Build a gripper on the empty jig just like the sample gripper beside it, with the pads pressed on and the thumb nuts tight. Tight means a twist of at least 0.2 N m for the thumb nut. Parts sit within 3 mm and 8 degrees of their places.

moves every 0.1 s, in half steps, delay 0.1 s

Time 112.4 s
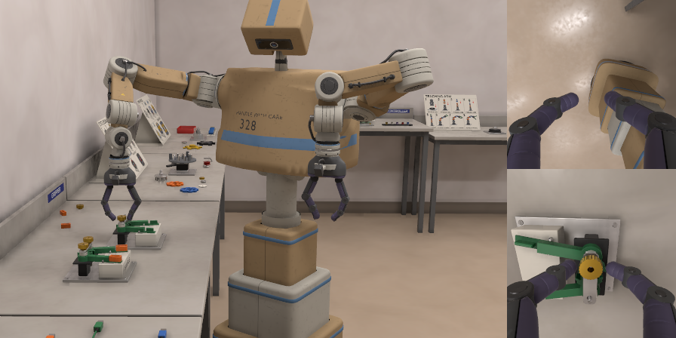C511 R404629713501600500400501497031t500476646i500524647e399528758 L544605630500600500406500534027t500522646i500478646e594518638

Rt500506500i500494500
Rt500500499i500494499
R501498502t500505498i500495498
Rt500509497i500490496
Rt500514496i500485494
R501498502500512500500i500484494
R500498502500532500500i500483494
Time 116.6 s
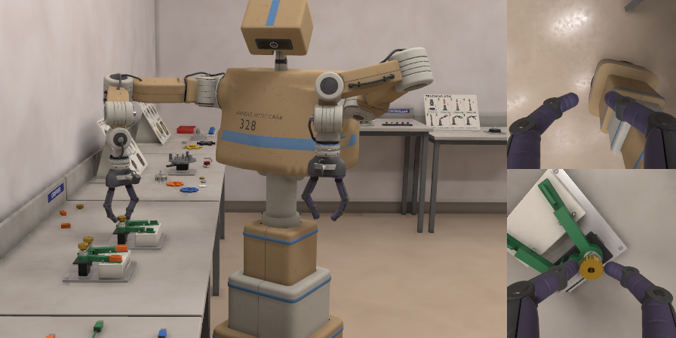C511 R404630713500600500435500424030t500477646i500523647e396539761 L544605630500600500406500534027t500522646i500478646e594517639

R501498502498412500500
R501498502498394500500e503484495
R501498502500388500500
R500496500500388502500
R502496500500388500500
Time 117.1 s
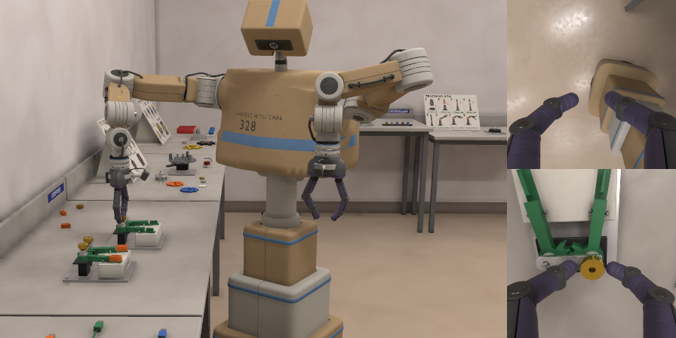C511 R404630713500600500513500401031t500476646i500524647e397535761 L544605630500600500406500534027t500522646i500478646e594518639

R501498502500390500500e504484491
R501498502498388500500
R501496502498388500500
R501498502500390500500
R501496502500390502500
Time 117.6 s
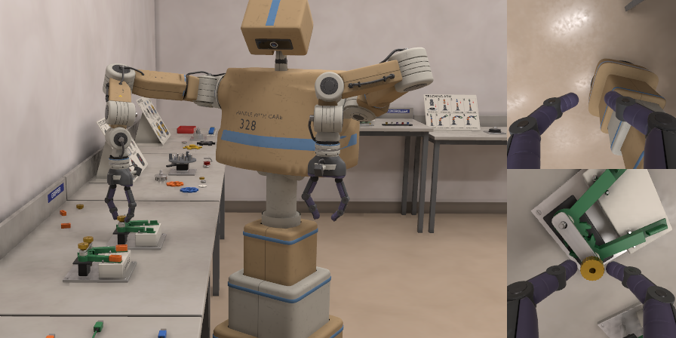C511 R404630713501600500591499458031t500476646i500524647e397532760 L544605630500600500406500534027t500522646i500478646e594517639

R501498502498390501500
R501498502498388500500
R500496502500388500500e501506494
R500496502500388502500
R501498502500388502500
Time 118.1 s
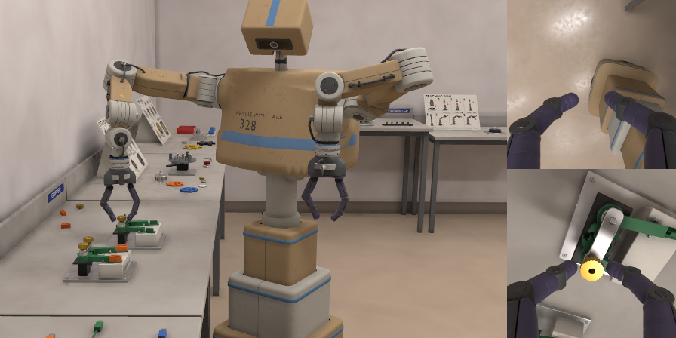C511 R404630713501600500590499544031t500476646i500524647e398531759 L544605630500600500406500534027t500522646i500478646e594517639

R501498502500388500500e501500496
R501498502500390500500
R501498502498390500500e500506498
R501496502498390500500
R501498502498386500500e501506496
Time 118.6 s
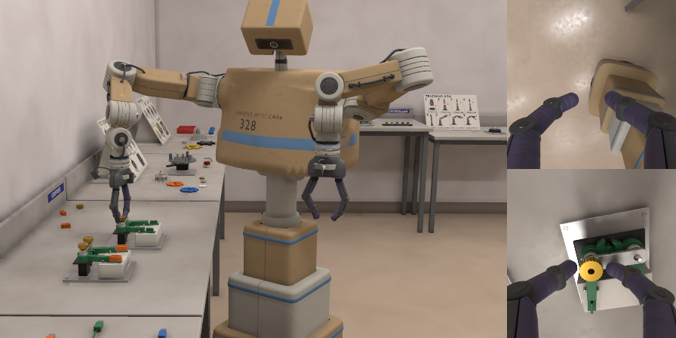C511 R404630713500600500512500599031t500476646i500524647e398530759 L544605630500600500406500534027t500522646i500478646e594517639

R500498502498386501500
R500498502500390502500
R501496502500388500500e501502496
R501496502500390500500
R501498502498390500500
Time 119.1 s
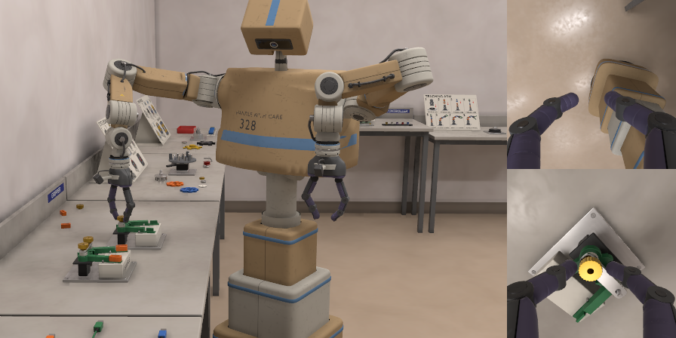C511 R404630713500600500423500563031t500476646i500524647e398530759 L544605630500600500406500534027t500522646i500478646e594517639

R501498502498400500500
R501498502500420500500
R500496502500448500500t500504500i500494499
R500498502500476500500
R501498502t500504501i500494500
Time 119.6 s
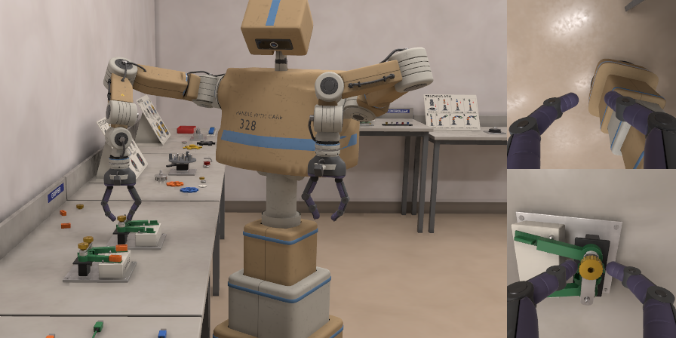C511 R404630713501600500400501492029t500477646i500523647e399528758 L544605630500600500406500534027t500522646i500478646e594517639

Rt500499500i500495500
Rt500502499i500498499
Rt500506498i500492497
Rt500511496i500487494
R501498502500512500500t500511496i500485494
R501498502500532500500t500511496i500485494
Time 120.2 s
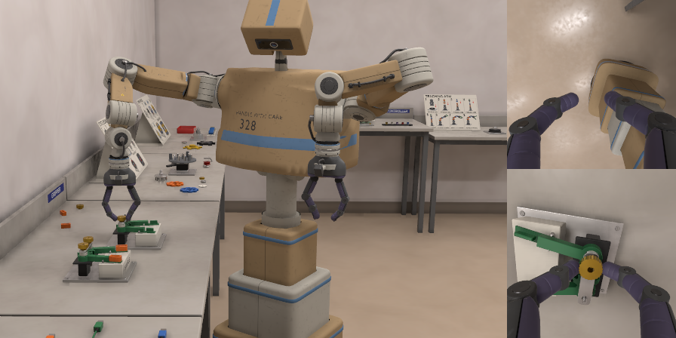C511 R404630713501600500401501489021t500480646i500518646e399528758 L544605630500600500406500534027t500522646i500478646e594517639

R500496502500562500500
R500496502500588500500
R500496502500606500500
R501498502500610500500
R500498502502612500500
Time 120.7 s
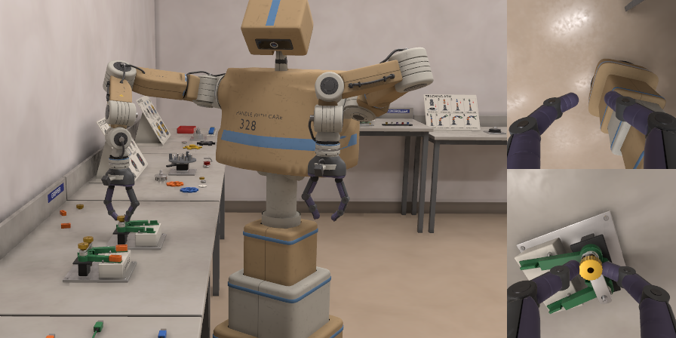C511 R404630713501600500412501547020t500480645i500517646e398531760 L544605630500600500406500534027t500522646i500478646e594517639

R500496502502614500500
R500496502500610500500
R500498502500612500500e500510498
R500498502502614500500
R501496502502610500500
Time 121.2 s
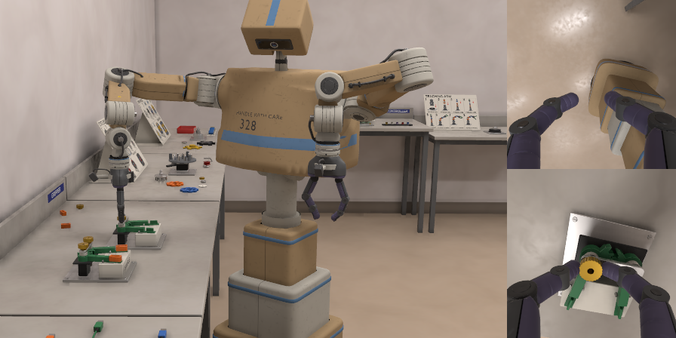C511 R404630713501600500492500600020t500481645i500517646e396535761 L544605630500600500406500534027t500522646i500478646e594517639

R500498502500614500500
R500498502500612500500e502510499
R500496502500614500500e501496496
R500498502502614500500
R500498502502610500500e500502494
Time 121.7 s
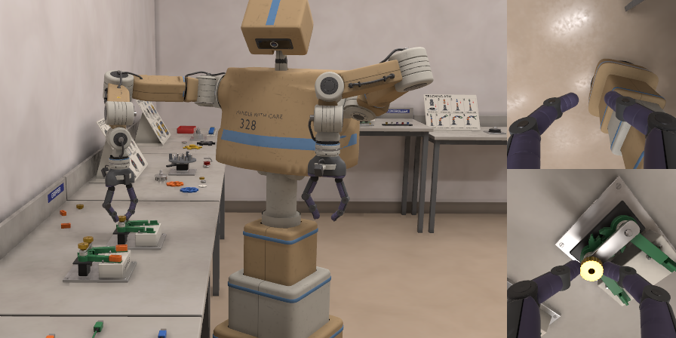C511 R404630713500600499580500560020t500481645i500518646e396537761 L544605630500600500406500534027t500522646i500478646e594517638

R500498502500612500500e501498496
R501496502500612500500
R501496504500612498500e500498498
R499498504500614498500 Le497506497
R500498502500612500500e499502498
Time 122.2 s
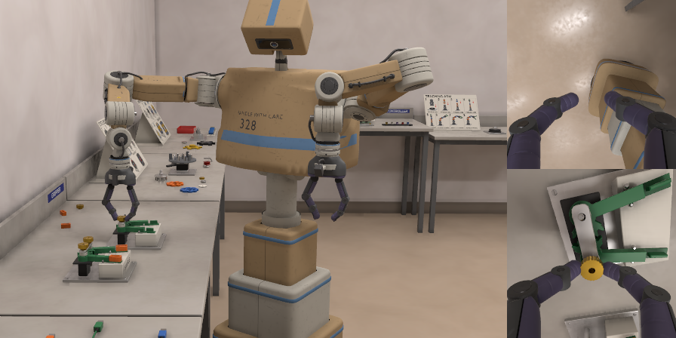C511 R404630713500600500594500467020t500482645i500518646e396538761 L544605630500600500406500534027t500522646i500478646e594517638

R501498502502612500500e502496492
R501496502502612500500
R500498502500612500500e503506497
R500498502500614500500e499498498
R501498502500614500500
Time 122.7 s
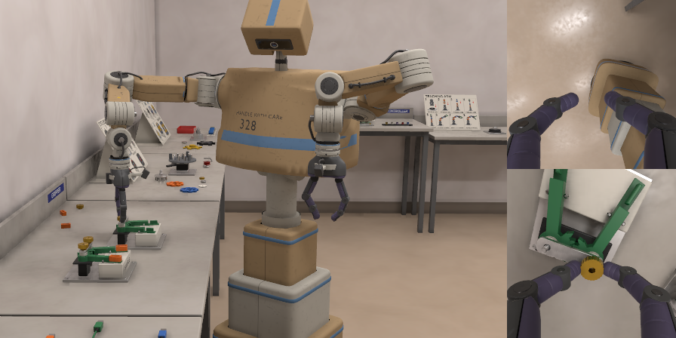C511 R404630713500600500513500401020t500482645i500518646e396538761 L544605630500600500406500534027t500522646i500478646e594518638

R501498502500610500500
R500498502500600500500e500510500 Le496500499
R500498502500578500500
R500496502500550500500t500505499i500492498
R500498502500524500500t500501500i500501500
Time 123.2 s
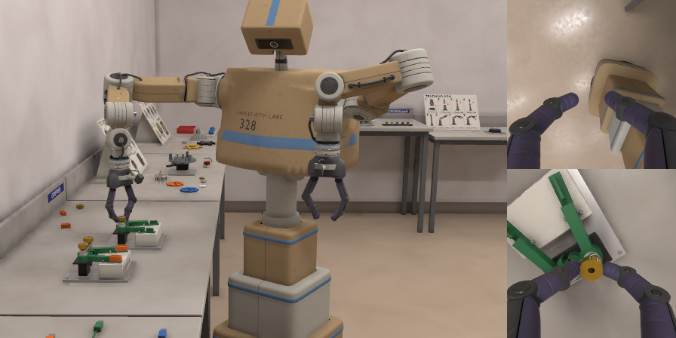C511 R404630713500600500438500422020t500481645i500518646e396539761 L544605630500600500406500534027t500522646i500478646e594518638

R501498502t500498500i500503500
Rt500498499i500504500
R501496502498486500500
R501496502498464500500
R501498502500436500500
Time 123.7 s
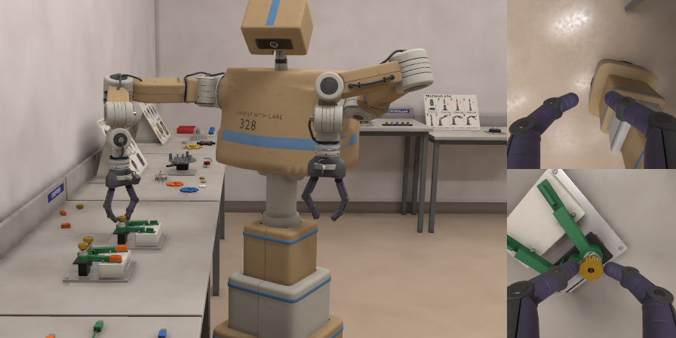C511 R404630713500600500432500427026t500478645i500521646e396540762 L544605630500600500406500534027t500522646i500478646e594518638

R501498502500408500500e502486492
R502498500500390500500t500499501i500501500
R501496502500384500500t500498501
R501496502498384500500
R501498502498384500500e504482493
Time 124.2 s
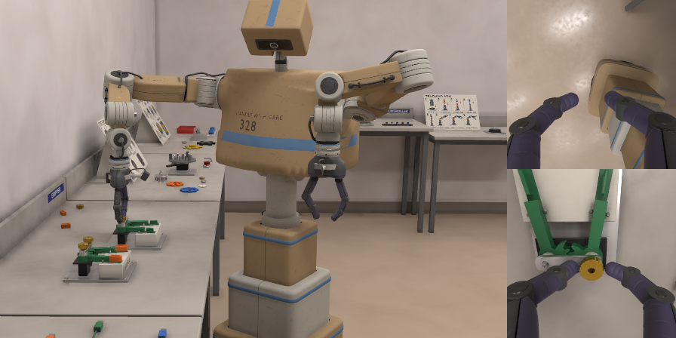C511 R404630713500600500505500400029t500477646i500523646e396537761 L544605630500600500406500534027t500522646i500478646e595518638

R501498502500384502500
R502496500500386502500
R501498502500384500500
R500496502500384500500e507482489
R500498502498384500500
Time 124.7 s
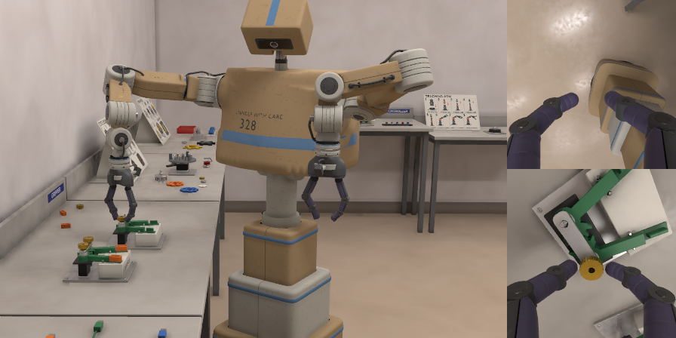C511 R404630713500600500588500453030t500477646i500523646e397533760 L544605630500600500406500534027t500522646i500478646e594518638

R501496502498384500500e503494495
R501496502500386500500
R501498502500386502500e501504494
R501498502498382501500
R501498502498384500500e500502498
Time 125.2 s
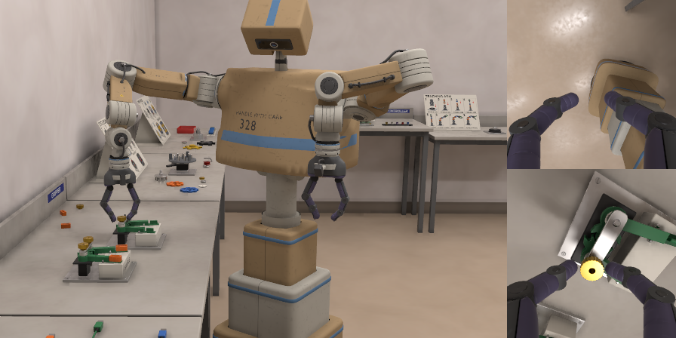C511 R404630713500600500586500552030t500477646i500523646e398531759 L544605630500600500406500534027t500522646i500478646e594518638

R500496502500386500500e501504496
R500498502500386500500
R501498502498386501500e500502498
R501496502498386501500
R501498502500386500500e501504494
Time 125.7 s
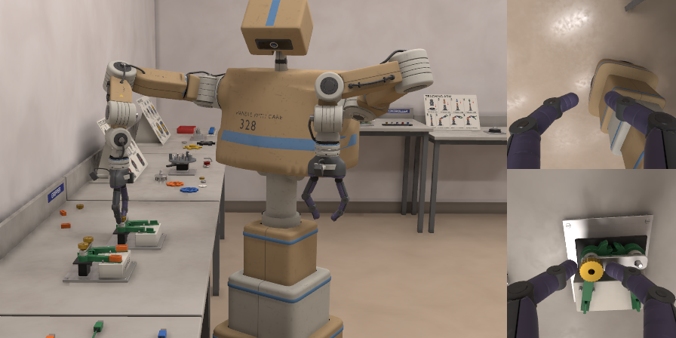C511 R404630713500600500499500600030t500477646i500523646e398531759 L544605630500600500406500534027t500522646i500478646e594518638

R501498502500386500500
R501498502500384500500e501504496
R501496502498384500500
R500498502498398500500
R500498502498418500500
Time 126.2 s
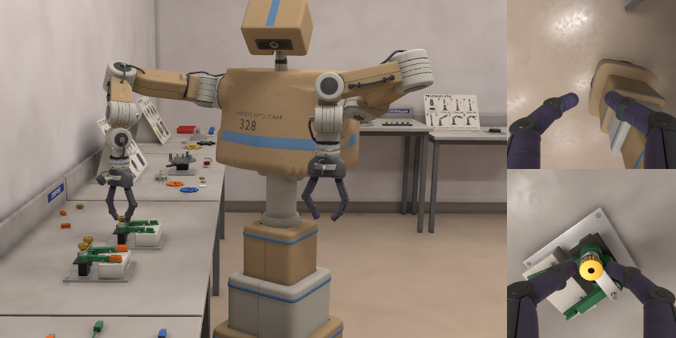C511 R404630713501600500414500551030t500477646i500523646e398531759 L544605630500600500406500534027t500522646i500478646e594518638

R501498502500448500500t500505500i500496500
R502496500500476500500
Rt500505500
Rt500499500i500496501
Rt500503499i500497499
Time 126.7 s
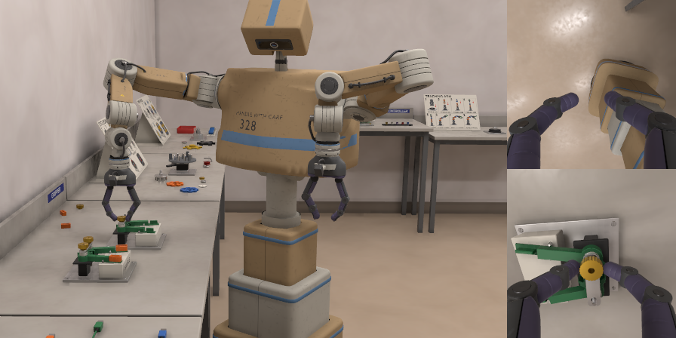C511 R404630713501600500401501512024t500479646i500519647e398529758 L544605630500600500406500534027t500522646i500478646e594518638

Rt500507497i500492497
R501498502t500512496i500487495
R501498502500502502500t500520492i500475489
R501498502500504502500t500529486i500462478
R500496502500518500500t500531483i500459474
R500496502500542500500t500532482i500458473
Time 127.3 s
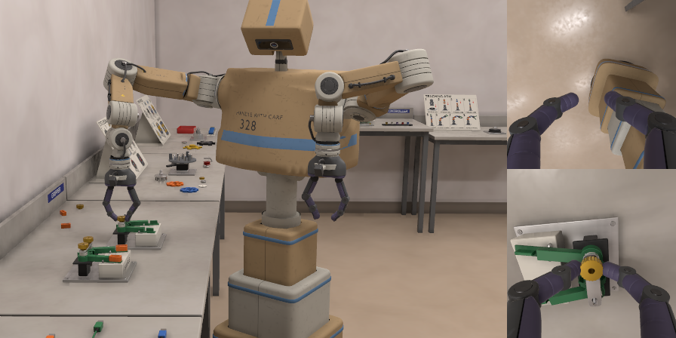C511 R404630713500600500401500514019t500482646i500518646e398529758 L544605630500600500406500534027t500522646i500478646e594518638

R500496502500558500500
R499496504500562500500t500531483
R499496504500564500500
R500496502500564500500
R500496502500564500500
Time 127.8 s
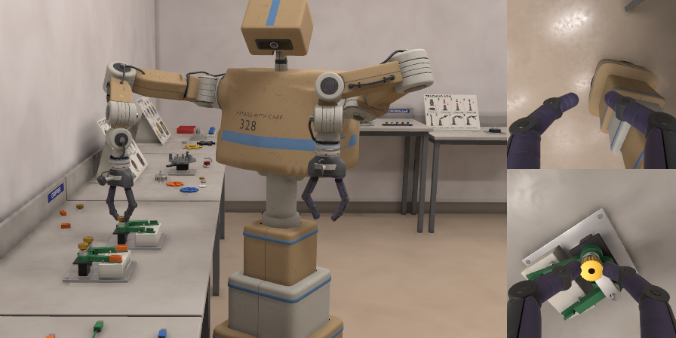C511 R404630713500600500424500565018t500483645i500517646e397532759 L544605630500600500406500534027t500522646i500478646e595518638

R500496502500564500500
R501496504500564500500
R501496502500564500500
R500496502500562500500
R500496502500562500500
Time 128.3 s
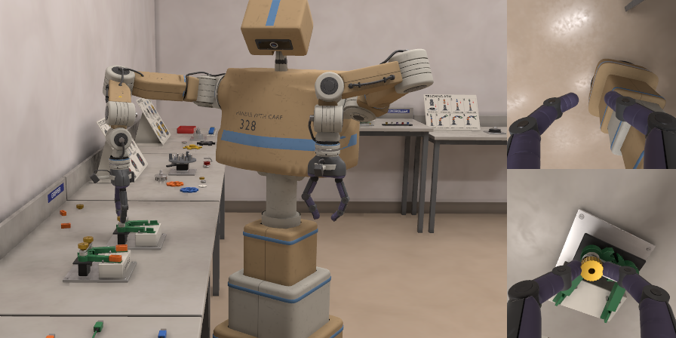C511 R404630713500600500467500594018t500483645i500517646e397534760 L544605630500600500406500534027t500522646i500478646e595518638

R501496502500562500500
R501496502500562500500
R501496502500562500500
R501496502500564500500
R501496502500564500500
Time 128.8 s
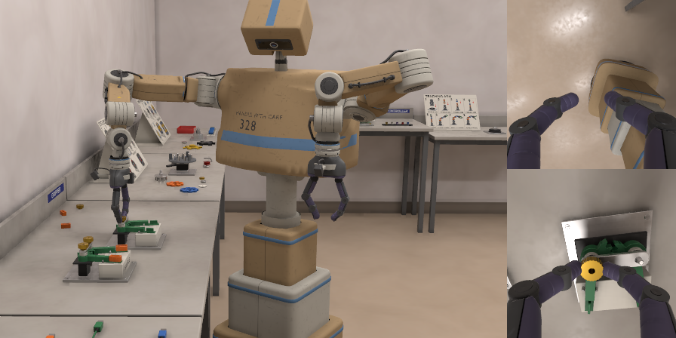C511 R404630713500600500522500598018t500483645i500517646e396537761 L544605630500600500406500534027t500522646i500478646e595518638

R501496502500564500500
R501496502500564500500e501500496
R501496502500564500500e504490493
R501496502500562500500
R501496502500562498500
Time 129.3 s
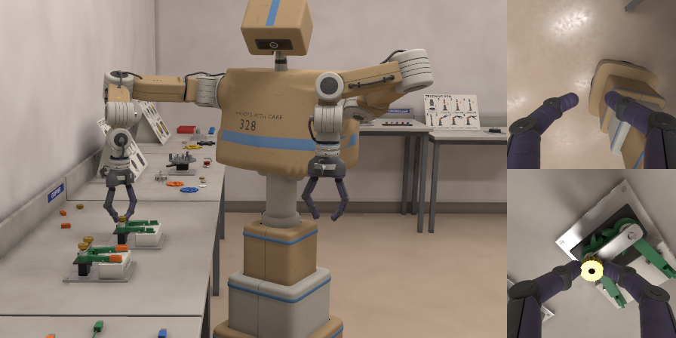C511 R404630713500600500571500570018t500483645i500518646e396537761 L544605630500600500406500534027t500522646i500478646e595518638

R501496502500564498500
R501496502500564500500e501502496
R501496502502564500500e505490489
R501496502500562500500
R501496502500562500500
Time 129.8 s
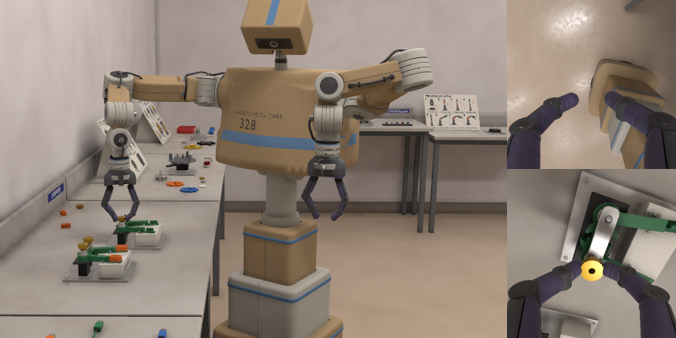C511 R404630713500600500598500521018t500483645i500518646e396538761 L544605630500600500406500534027t500522646i500478646e594518638

R501496502500562500500
R501496502500564500500e501500496
R501496502500564500500e504488493
R501496502500562500500
R501496502500562498500
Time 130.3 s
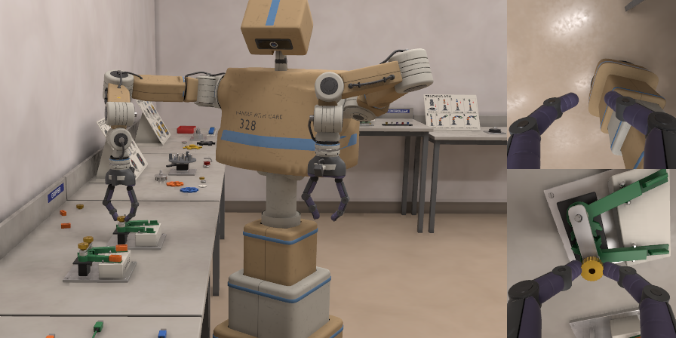C511 R404630713500600500594500466018t500483645i500518646e396537761 L544605630500600500406500534027t500522646i500478646e594518638

R500496502500564498500
R500496502500566500500
R501496502500566500500e504492493 Le494502499
R501496502500564500500
R501496502500554500500
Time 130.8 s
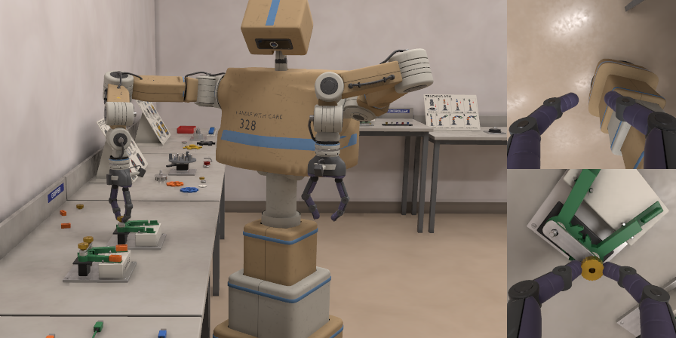C511 R404630713501600500561500421018t500483645i500518646e396538761 L544605630500600500406500534027t500522646i500478646e594518638

R501496502500540500500
R501498502500498500500
hold
hold
hold
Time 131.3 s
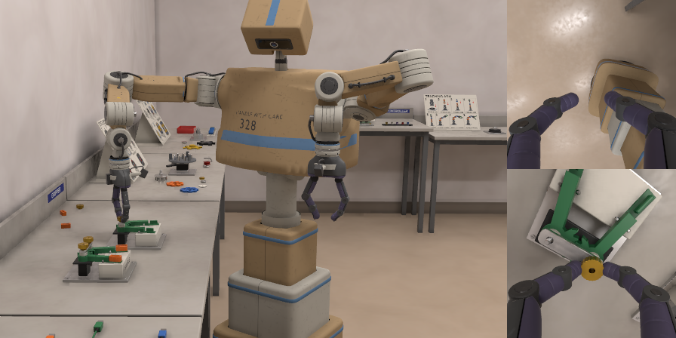C511 R404630713500600500550500413018t500483645i500518646e396538761 L544605630500600500406500534027t500522646i500478646e594518638

hold
Rt500528486i500460476
Rt500513495i500480492
R501496502t500499500i500500501
Rt500498500i500502500
Rt500496500i500504500
hold
R501492502
R500486502t500498500i500502500
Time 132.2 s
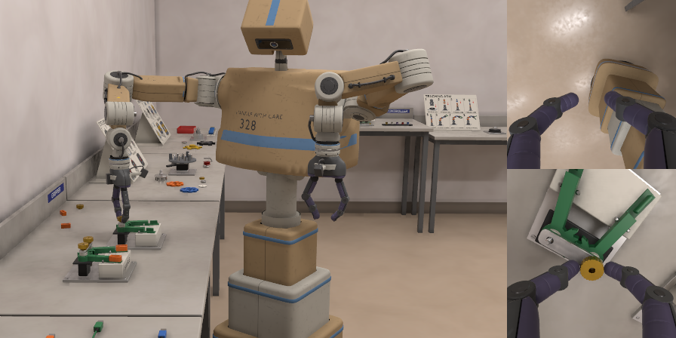C511 R404630713500600500549500413027t500478646i500522646e396538761 L544605630500600500406500534027t500522646i500478646e594518638

R500476502t500498500e503480497
R497470505t500500501i500499500e501468502
R483470518500504502500t500505499i500493498e498472514
R464478534500508500500t500502500i500498500
R441490553500512500500t500506498i500492498
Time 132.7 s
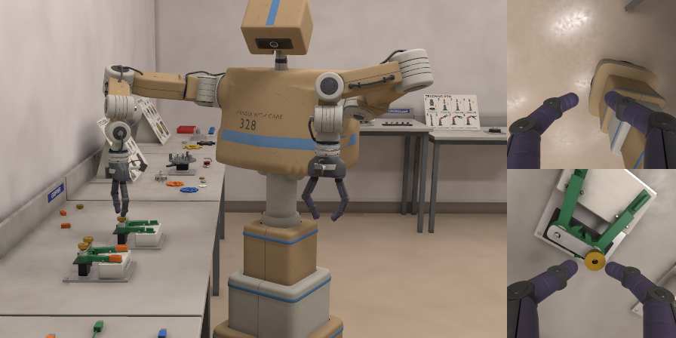C511 R402625714500600500549500413027t500478646i500521646e396533763 L544605630500600500406500534027t500522646i500478646e594518638

R423504567500514500500t500499500i500502501
R412514579500516500500t500498501
R407520581500518500500
R406522583502518500500
R407524581501518502500e496512538
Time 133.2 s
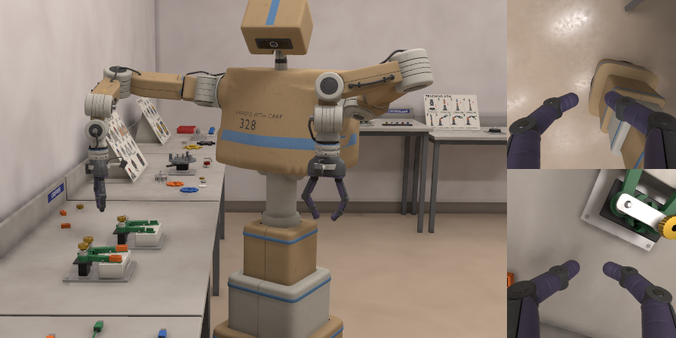C511 R383627731501600499537499407025t500479646i500520646e392535779 L544605630500600500406500534027t500522646i500478646e594518638

R407524581501518502500e497510528
R407522580500516502500
R412522577500514502500
R422522569500512502500
R442522551501510502500
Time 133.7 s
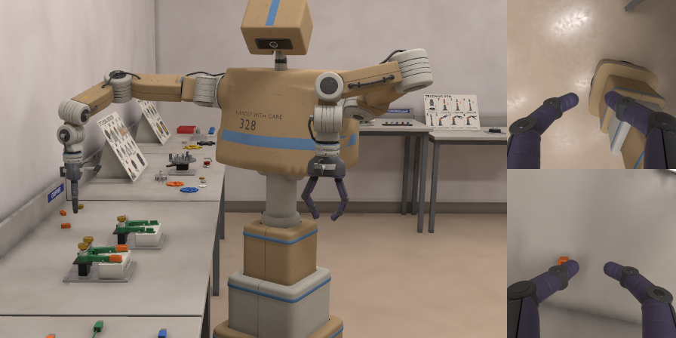C511 R358633751501600500523499403026t500478646i500521646e392539787 L544605630500600500406500534027t500522646i500478646e594518638

R461520533501506502500e502532478
R482514514e504526484
R496508507e501518490
R502500500
hold
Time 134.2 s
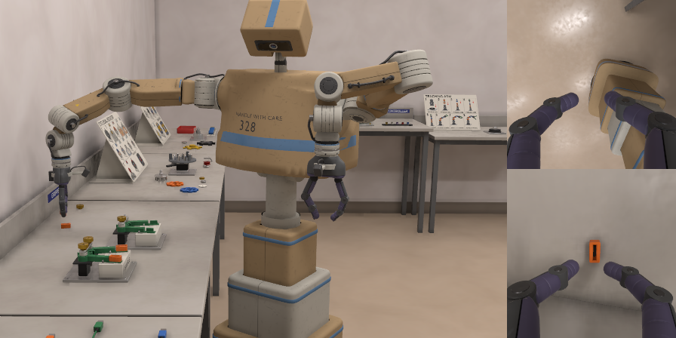C511 R349638759501600500518500402026t500478646i500521646e392545784 L544605630500600500406500534027t500522646i500478646e595518638

hold
hold
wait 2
R504496499
hold
hold
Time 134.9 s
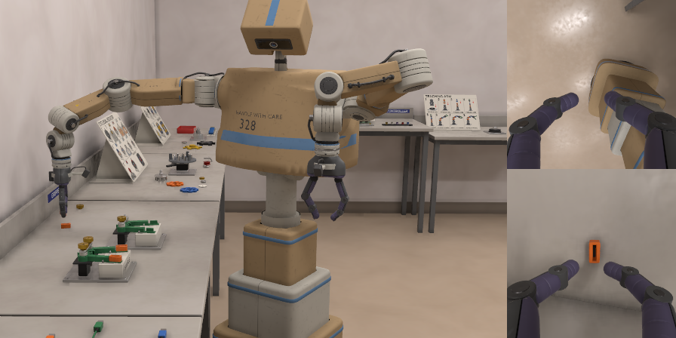C511 R349639759500600500518500402026t500478646i500521646e392545784 L544605630500600500406500534027t500522646i500478646e594518638

hold
R506502500
R509510498500496502500
R509520498500494502500
R508526500500494500500
R506528500
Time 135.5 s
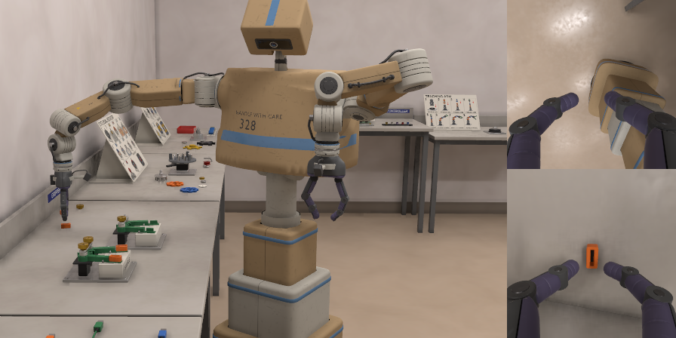C511 R350642759500600500521500402026t500478646i500521646e392546784 L544605630500600500406500534027t500522646i500478646e594518638

R504526499
R504518501
R503510503t500506500i500496500
hold
R502498500498498501500t500506500i500496500
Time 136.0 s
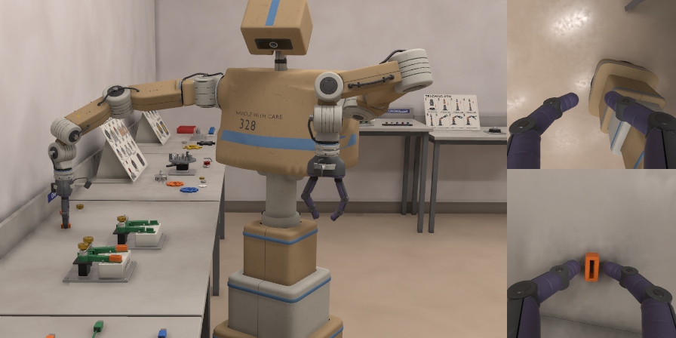C511 R350648759500600500522500402021t500481646i500519646e392550782 L544605630500600500406500534027t500522646i500478646e594518638

Rt500506500i500496500
R504496501500500500500t500505500i500496500
Rt500506500i500496500
Rt500506497i500492497
Rt500515492i500476489
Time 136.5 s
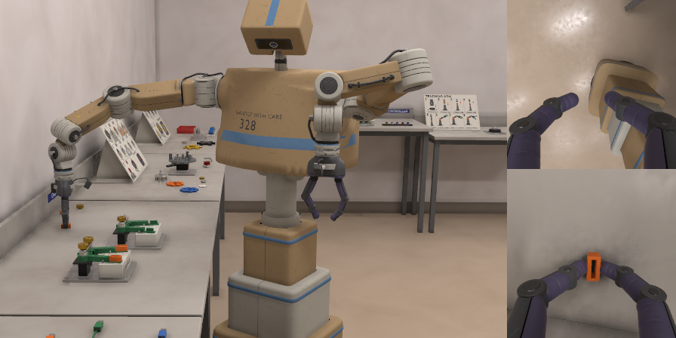C511 R350648759500600500522500402011t500488647i500516647e392550782 L544605630500600500406500534027t500522646i500478646e594518638

Rt500524485i500463478
Rt500526484i500461475
R504494501t500526485i500461475
R504490501
R504486501
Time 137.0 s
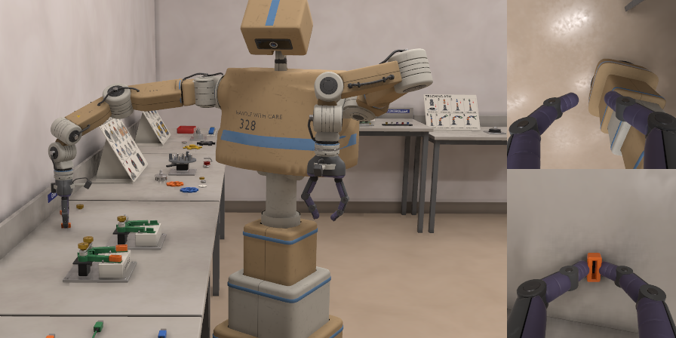C511 R350648758500600500522500402008t500490645i500515646e392550782 L544605630500600500406500534027t500522646i500478646e594518638

R504484501
R504476501
R507468498
R521462489500502500500
R538460479500506500500
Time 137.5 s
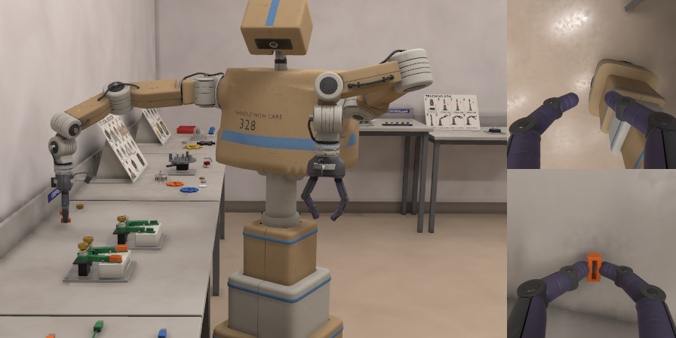C511 R351643758500600500522500402008t500490645i500515646e392548784 L544605630500600500406500534027t500522646i500478646e594518638

R561462464500508500500
R581462449500510500500
R594462439500514500500
R599464437500516498500e498482483
R601466435500516498500e500478469
